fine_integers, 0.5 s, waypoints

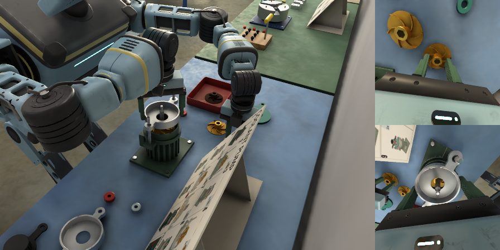R 415 -25 160, 0 0 -100, -76 -65 0, 99. L 595 130 26, -1 0 -100, 100 2 -1, 40. Base. Camera 793 -614 707, -34 68 -65, 88 47 3
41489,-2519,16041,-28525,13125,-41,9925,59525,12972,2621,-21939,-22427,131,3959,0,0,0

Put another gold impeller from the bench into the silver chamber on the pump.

41508,-2524,13842,-28514,13124,-42,8951,59502,13022,2597,-21935,-22437,116,3959,0,-15,0
